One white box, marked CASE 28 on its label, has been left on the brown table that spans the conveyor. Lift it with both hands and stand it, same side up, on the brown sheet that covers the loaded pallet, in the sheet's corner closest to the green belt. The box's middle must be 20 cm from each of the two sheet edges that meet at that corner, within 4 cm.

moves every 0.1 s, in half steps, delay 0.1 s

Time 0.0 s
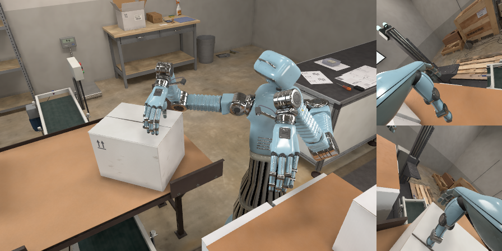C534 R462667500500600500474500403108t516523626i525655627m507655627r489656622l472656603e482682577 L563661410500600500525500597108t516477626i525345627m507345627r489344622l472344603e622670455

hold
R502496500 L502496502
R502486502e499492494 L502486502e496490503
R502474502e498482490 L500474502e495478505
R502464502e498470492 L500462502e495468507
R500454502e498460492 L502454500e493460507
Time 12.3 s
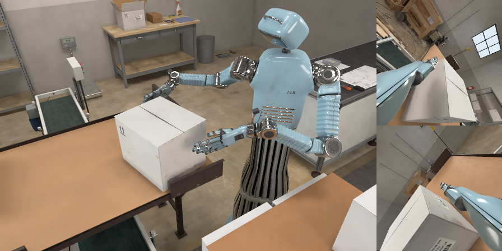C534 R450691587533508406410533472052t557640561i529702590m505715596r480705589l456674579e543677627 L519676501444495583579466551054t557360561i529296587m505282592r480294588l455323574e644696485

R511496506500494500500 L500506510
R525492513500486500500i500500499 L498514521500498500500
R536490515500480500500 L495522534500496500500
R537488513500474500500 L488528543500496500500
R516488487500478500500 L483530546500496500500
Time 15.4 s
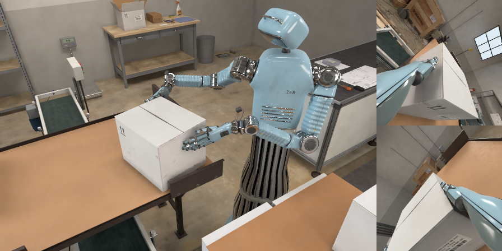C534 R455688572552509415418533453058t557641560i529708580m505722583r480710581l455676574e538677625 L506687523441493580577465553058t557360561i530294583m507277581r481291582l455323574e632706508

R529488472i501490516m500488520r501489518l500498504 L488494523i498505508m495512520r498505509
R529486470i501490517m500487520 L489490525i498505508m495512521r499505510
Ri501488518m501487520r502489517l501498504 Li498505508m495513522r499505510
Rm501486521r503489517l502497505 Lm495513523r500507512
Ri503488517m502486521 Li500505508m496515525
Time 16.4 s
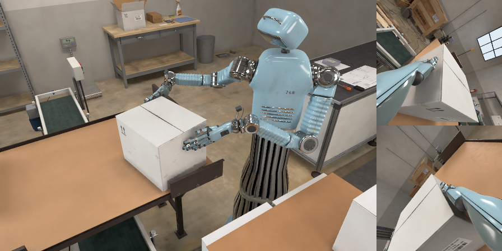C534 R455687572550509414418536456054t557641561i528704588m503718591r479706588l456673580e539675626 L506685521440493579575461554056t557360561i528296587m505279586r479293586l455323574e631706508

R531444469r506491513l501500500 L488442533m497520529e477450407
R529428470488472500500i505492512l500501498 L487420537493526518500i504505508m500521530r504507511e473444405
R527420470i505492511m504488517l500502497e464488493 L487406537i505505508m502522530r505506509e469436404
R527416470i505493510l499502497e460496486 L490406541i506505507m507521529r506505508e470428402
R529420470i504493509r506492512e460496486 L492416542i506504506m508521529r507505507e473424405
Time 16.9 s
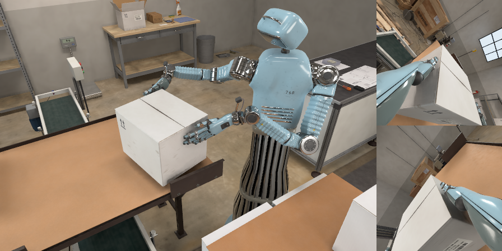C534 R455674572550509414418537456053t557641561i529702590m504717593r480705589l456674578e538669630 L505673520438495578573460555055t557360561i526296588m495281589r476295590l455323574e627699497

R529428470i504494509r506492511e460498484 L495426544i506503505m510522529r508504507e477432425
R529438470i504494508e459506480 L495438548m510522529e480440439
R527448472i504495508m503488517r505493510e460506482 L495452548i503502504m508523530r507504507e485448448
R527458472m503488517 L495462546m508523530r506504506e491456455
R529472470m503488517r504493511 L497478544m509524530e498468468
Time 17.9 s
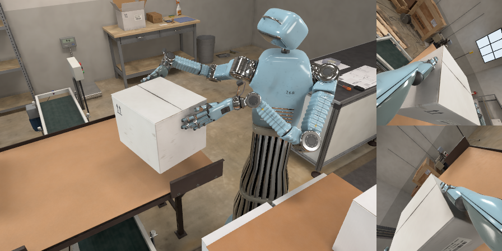C534 R455657572551508414418537455054t557641561i529704587m504718590r481706588l456675577e534666630 L504655520438495578574462556054t557360561i531297590m500281590r482295590l455323574e620685482

R528488456 L500492531498528513500i499500500
R528486437490468500500 L504490518498524513500i498500500m514526531r502502503
R529486419490466500500r503492512 L509490504499522515500m514526531r501501502
R530484404488464502500m503486520 L513488491499520515500i498500500m515526532
R531486390488462502500i504494509 L516488480498518513500m515527532r500501502
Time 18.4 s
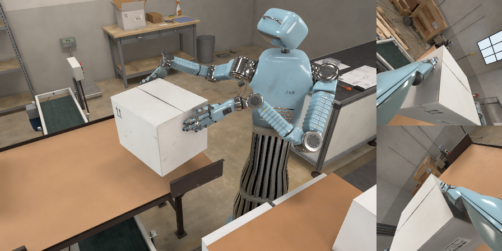C534 R455657565553508416420537453054t557641561i529704587m504719590r481706587l456675577e532667629 L506655515435495576572462559054t557360561i530297589m501281590r483295589l455323574e622686481

R533484379490460500500 L521488473499516515500m515527533r499501502e544482465
R537484370490460500500i504494508m504486520 L524490465499514515500i499500500m515528533
R540486365490460500500 L525488460498514513500r498502502
R544486365490458500500i504495508m504485521 L525490462498514513500i499500500m515529534r498501501
R546484364490458500500i504494509 L525488462497514515500m516529534r497501501
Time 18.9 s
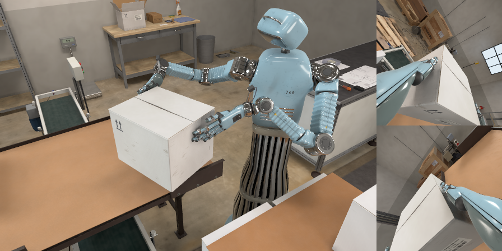C534 R456656539564507423427537443054t557641561i529703587m504718591r481706588l456675577e521668621 L513655496426496567563462567054t557360561i529297588m503281589r483294589l455323574e632685477

R549486366490460500500i504494509 L525490462496514513500i499499500
R551486369490460500500i504495508 L523490463496514513500m515530535
R556486371490460500500 L524492465496514513500i500500499r498501502e553480477
R556484372490462500500 L524492465496514513500e553478477
R560486374489462498500m504484522 L524492465496514513500i500504506m512531536r498501502e551480482
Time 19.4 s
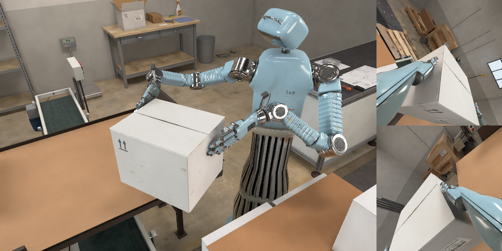C534 R459656512574507433436537433054t557641561i529704587m504718590r481706588l456675577e505668608 L522655476417496556554462575055t557360561i528295587m506281589r481294588l455323574e644685474

R565486377489460498500 L524492467495514513500i501499497e550482484
R569486378489460498500 L527490470495514513500
R574486381489460498500 L529492474494514511500i502498494
R581486386489458498500e460500394 L532494477494514509500i502498494
R586488391489458498500r503493511 L536498478494512509500i501498494m511530535
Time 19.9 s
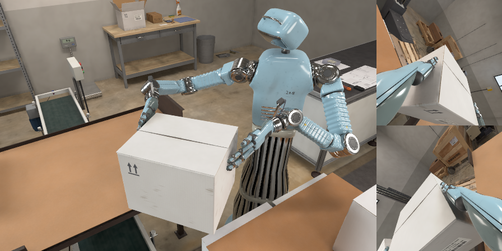C534 R467657478584507447448537423054t557641561i529704587m504718590r481706588l456675577e493666589 L535655454409495541540463584054t557360561i529297590m506282590r480294588l455323574e655684473

R593492396491460498500m505483523 L539504480494512511500i501499494r499501501
R596496399491460498500 L539510482494514509500i501499493m510530535
R599502405489460496500 L542512485494514509500i500500497r500501501e567488509
R604504408489460496500 L542514487494512509500i499500502m510531536e568488515
R609508413491460496500m505483523 L545516489494512509500i499500502m509532536
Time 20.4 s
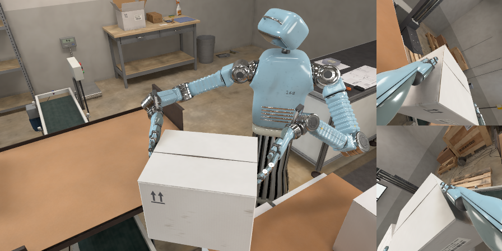C534 R481660452592507462462537415054t557641561i529704587m504718591r481706588l456675577e487666567 L553658439403495526525463589055t557360561i530296584m506281589r480294587l455323574e669686478

R612508416491458496500 L545518493492512510500i500500502r500501502
R617512421491456494500i503495509 L547522499492510510500
R620512427491456494500 L546524505491510508500r501501502
R623516432491456494500m505482524 L547526509491508508500m508531535
R626518436491454494500i503496507r503494510 L545530509493508507500r501500501e560496543
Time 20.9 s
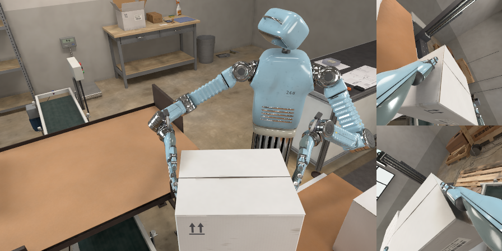C534 R501668429597507479478537410055t557641561i529705587m504718591r480706588l456675577e490670543 L573665430400495508509463593055t557360561i529295587m506282590r480294588l455323574e682691490

R627522440491454494500 L543534510493508507500e558494545
R626524446493456493500i503495508 L538536509491508508500e553494549
R622522455493458493500i503494509m506482524r503494509 L533534510491510506500e546492546
R613518465492458491500 L527530511491512506500m508530535r501500500e542488538
R603516475492462491500i503495507 L516526511491516508500
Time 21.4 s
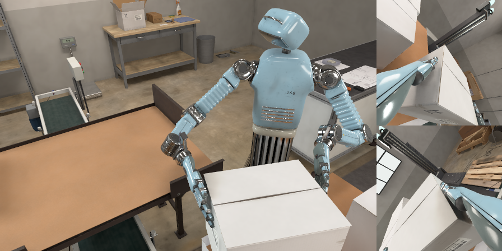C534 R521677413600507496493538408054t557641561i529705587m504718591r480706588l456675577e500673521 L592675427401495491493463593054t557360561i529296587m505282591r480294588l455323574e690697507

R591520486492466491500i503495507m506482524 L504528511489518508500
R575522497492468491500i503494508 L492530510489522506500r500500499
R560522506 L480528510489524506500m511530535r499500500
R551516510m506481524 L471520510
R546508515 L467512511m510531535
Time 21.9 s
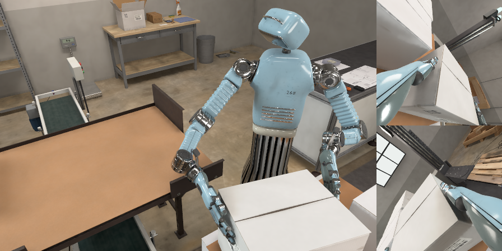C534 R534688405600507506503537407054t557641561i530703587m504718591r480706588l456675577e509674511 L603686426402497481484463591055t557360561i529296587m504281590r481294587l455323574e692699520

Ri501494508 L465498511
R542492516
Ri500494509
Ri499494509m506482523r501495507 Lm504529533
R538492515496476491500 L463486509
R528496509496480493500r501496506 L471490510492524510500m503528533
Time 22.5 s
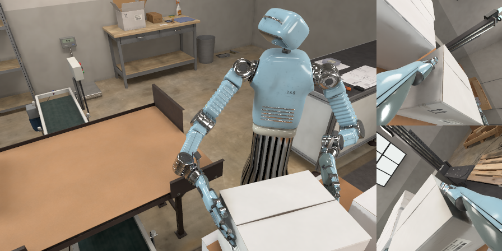C534 R534690405600508505502536407053t557641561i531703588m504717592r481705589l456675577e510674511 L604690426402497481483463591054t557360561i529296587m508283592r480294588l455323574e692700522

R515498505495486495500i498495509m506483523r501496507 L482492510491520508500
R506500501495490497500i498496507m506483522r501498504 L486492511491518506500m501525529
R498500498495492497500i498498504m506486518 L490492512493516505500m501524526
R487498496497492496500i498500501m505487516r499502496 L498490513493514505500m500519521
R477492498i499504495r498504494 L503486514491514506500m501516517
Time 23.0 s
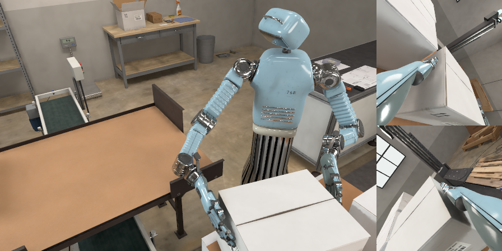C534 R532692403599510502499534406047t557641561i529698596m506711603r482702595l456675577e510674510 L607691427402498479481464591050t557360561i529296587m508292606r480294588l455323574e692700524

R472486514497492496500i500505492m503492509r499504494 L500478518484512503500m501512512
R466480533i501504493m501496504 L494468522477510498500m500508508
R452472555i501503495m500499500 L492458522470510494500m501501501
R446466566i500501498m498506493r500500499 L496450519464508491500m501502501e514492509
R451464569i500501499m496511487 L504446511462504491500m501496496e512494510
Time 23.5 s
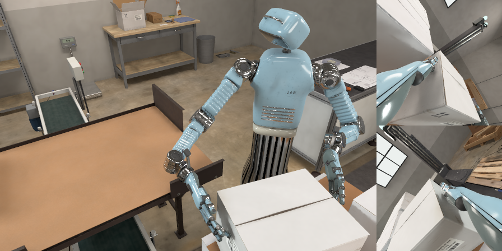C534 R524688409599509505502533406046t557641561i529704587m509702613r481706588l456675577e507671512 L609686431401498483484477596046t557360561i529296587m505299614r480294588l455323574e695699529

R458460568i500501498m496511486 L516446507464500491500m501495494e507496513
R462454565i500499500m497509487e459492561 L527446505465496489500m500491489e504498518
R462452563i500499502m499505491 L535450503467494490500m499489484
R466454556i500500501 L539456500472490491500m498490486
R472458544m500501498 L538466498476488493500m499494491
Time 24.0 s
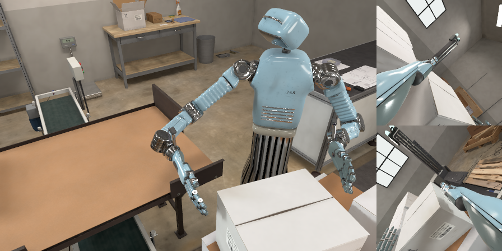C534 R512677427599509505502533406054t557641561i529704587m505717594r481706588l456675577e495671529 L614672433402502481482511598051t557360561i529296587m506289601r480294588l455323574e697698533

R478466531i500500499 L534476497483490495500m499497496
R484476522 L524482499489492496500
Ri500500501 L512490500
R497498505i500501497 L502496500
Ri500501498
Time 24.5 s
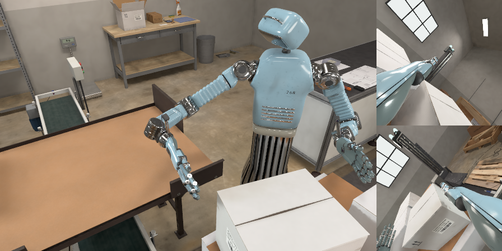C534 R507669435599508506503533406053t557641561i529703590m505718592r481706588l456675577e492669535 L621666432404505473475526593055t557360561i529296587m505282591r480294588l455323574e696699537

Ri500501498
R500498500
hold
Ri500501498
R500498500
Ri500500499
